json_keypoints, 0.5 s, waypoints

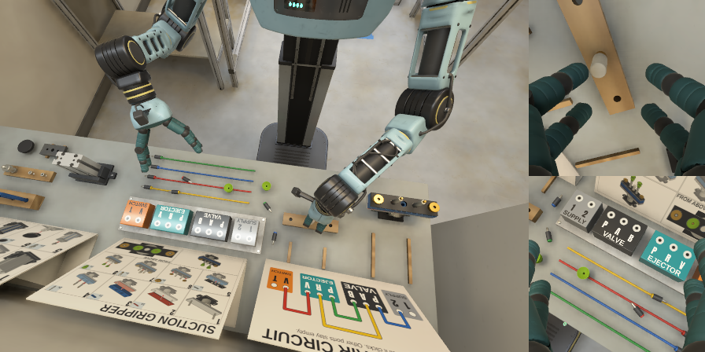R 447 -302 286, 58 34 -74, 50 -87 0, 112, tips 19 -66 131, 19 66 131, -19 66 131, -19 -66 131. L 496 89 101, -3 1 -100, -95 32 3, 42, tips 19 29 131, 19 -29 131, -19 -29 131, -19 29 131. Base. Camera 649 -21 803, -33 -9 -94, -16 99 -4
{"right": {"points": [377.2, -342.6, 374.4, 414.0, -245.2, 285.6, 479.9, -359.3, 285.4], "thumb": [18.6, -66.0, 131.1], "index": [18.6, 65.9, 131.1], "middle": [-18.6, 65.9, 131.1], "ring": [-18.6, -65.9, 131.1]}, "left": {"points": [499.3, 87.6, 220.9, 467.0, 98.8, 101.8, 525.4, 78.7, 100.1], "thumb": [18.7, 29.1, 131.1], "index": [18.6, -29.0, 131.1], "middle": [-18.6, -29.2, 131.2], "ring": [-18.6, 29.0, 131.0]}, "base": [0.0, 0.0, 0.000]}

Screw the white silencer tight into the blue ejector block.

{"right": {"points": [377.4, -343.1, 374.2, 414.2, -245.6, 285.5, 480.1, -359.6, 285.3], "thumb": [18.6, -65.8, 131.2], "index": [18.6, 65.7, 131.2], "middle": [-18.6, 65.7, 131.2], "ring": [-18.6, -65.7, 131.2]}, "left": {"points": [510.0, 59.8, 210.0, 479.4, 71.1, 90.4, 537.8, 50.1, 89.6], "thumb": [18.7, 28.9, 131.3], "index": [18.6, -28.8, 131.6], "middle": [-18.6, -29.7, 131.1], "ring": [-18.6, 29.5, 130.7]}, "base": [-0.2, -0.2, 0.000]}
